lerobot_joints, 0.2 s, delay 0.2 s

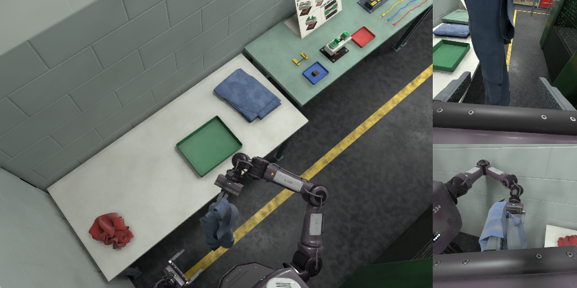R joints 126 43 -99 78 -33 84 81, 488 -66 713, -34 86 -37, 93 37 0, 6. L joints 27 91 -31 123 -31 46 61, 409 163 428, 7 -92 -38, -100 -8 0, 110. Torso joints 870. Base. Camera 269 147 2206, 27 -24 -93, -64 -77 1
{"right_j1.pos": 125.5, "right_j2.pos": 43.5, "right_j3.pos": -99.4, "right_j4.pos": 77.7, "right_j5.pos": -33.1, "right_j6.pos": 83.8, "right_j7.pos": 80.8, "right_grip.pos": 6, "left_j1.pos": 26.8, "left_j2.pos": 91.0, "left_j3.pos": -31.1, "left_j4.pos": 123.1, "left_j5.pos": -31.5, "left_j6.pos": 46.5, "left_j7.pos": 61.5, "left_grip.pos": 100, "t1.pos": 869.9, "forward.pos": 0.0, "left.pos": 0.0, "turn_left.pos": 0.0}

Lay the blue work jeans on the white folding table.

{"right_j1.pos": 125.3, "right_j2.pos": 43.4, "right_j3.pos": -99.1, "right_j4.pos": 77.5, "right_j5.pos": -33.1, "right_j6.pos": 84.1, "right_j7.pos": 81.0, "right_grip.pos": 5, "left_j1.pos": 29.5, "left_j2.pos": 82.3, "left_j3.pos": -29.3, "left_j4.pos": 124.5, "left_j5.pos": -38.3, "left_j6.pos": 40.4, "left_j7.pos": 61.9, "left_grip.pos": 64, "t1.pos": 870.1, "forward.pos": 0.1, "left.pos": 0.0, "turn_left.pos": 0.0}
